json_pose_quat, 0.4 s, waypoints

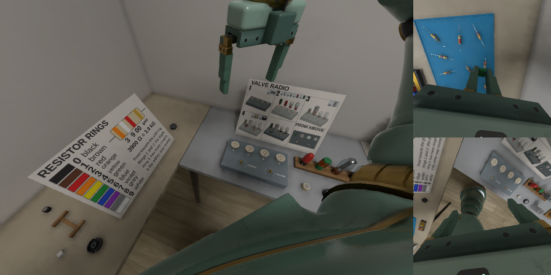R 342 -231 462, 0 0 -100, 0 -100 0, 110. L 139 767 112, -6 10 -99, 86 51 0, 17. Base. Camera 123 -33 609, 58 -26 -77, -41 -91 0
{"right": {"position": [0.342, -0.231, 0.462], "rotation": [0.000, -1.000, -0.001, 0.002], "gripper": 0.110}, "left": {"position": [0.139, 0.767, 0.112], "rotation": [0.052, -0.494, -0.867, -0.029], "gripper": 0.017}, "base": [0.000, 0.000, 0.000]}

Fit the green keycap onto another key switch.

{"right": {"position": [0.341, -0.230, 0.462]}, "left": {"position": [0.139, 0.768, 0.112], "rotation": [0.051, -0.494, -0.867, -0.029], "gripper": 0.013}, "base": [0.009, -0.011, 0.000]}
